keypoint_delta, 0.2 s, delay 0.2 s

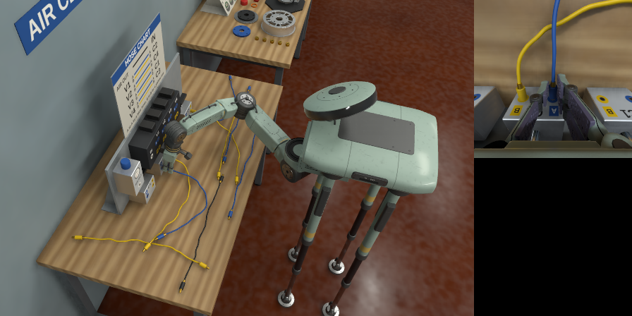R -234 1473 1177, -19 98 6, -26 1 -96, 14. Base. Camera 1528, 3 76 64, 100 -4 0

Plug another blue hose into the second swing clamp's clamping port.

R490501503495499486502499514 B500500500
